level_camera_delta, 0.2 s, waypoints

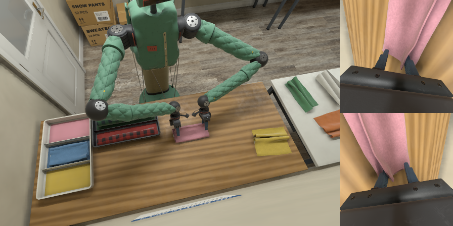R 64 1237 428, 14 79 -60, 18 -61 -77, 42. L 272 1238 474, 14 79 -60, -17 62 77, 42. Base. Camera 1272, 1 90 43, 100 -1 0

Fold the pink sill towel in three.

R500492504504500501501 L499492504505500501501 B500500500
